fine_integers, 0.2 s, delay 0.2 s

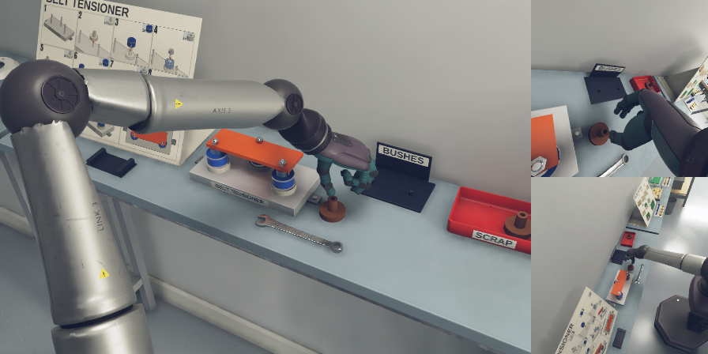R 597 -34 947, 1 0 -100, 69 -72 1, 32, tips 15 23 125, 24 70 125, 6 70 125, -10 40 66, -22 39 59. Base. Camera -139 -352 1641, 64 42 -64, 51 -86 -6
59708,-3438,94731,29104,11649,78,3177,1468,2342,12452,2374,7011,12516,639,7027,12546,-964,3970,6580,-2158,3908,5925,0,0,0

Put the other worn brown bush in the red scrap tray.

58985,-1450,94783,29033,11907,31,3174,1465,2269,12452,2372,7023,12519,636,7099,12549,-964,3971,6592,-2141,3909,5931,2,16,0
